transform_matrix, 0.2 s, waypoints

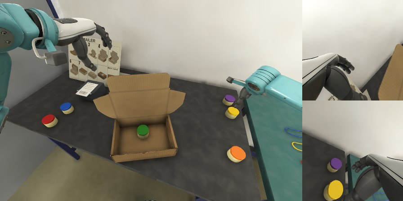R 593 -408 943, 4 -3 -100, 71 -71 5, 85, tips 15 -4 124, 21 97 125, 4 97 125. L 486 184 1206, 44 -9 -89, -84 32 -44, 73, tips 15 -3 124, 21 -90 126, 4 -90 126. Base. Head 4 46. Camera 145 6 1375, 69 5 -72, 7 -100 0
right matrix: 0.707 0.706 0.038 0.593 0.707 -0.707 -0.035 -0.408 0.002 0.051 -0.999 0.943; gripper: 0.085; thumb: 0.015 -0.004 0.124; index: 0.021 0.097 0.125; middle: 0.004 0.097 0.125
left matrix: -0.328 -0.837 0.438 0.486 -0.942 0.324 -0.087 0.184 -0.069 -0.441 -0.895 1.206; gripper: 0.073; thumb: 0.015 -0.003 0.124; index: 0.021 -0.090 0.126; middle: 0.004 -0.090 0.126
base: 0.000 0.000 0.000
head: 0.072 0.805

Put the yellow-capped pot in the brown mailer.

left matrix: -0.173 -0.851 0.495 0.497 -0.983 0.180 -0.034 0.210 -0.060 -0.493 -0.868 1.205; thumb: 0.015 -0.003 0.125
head: 0.071 0.804
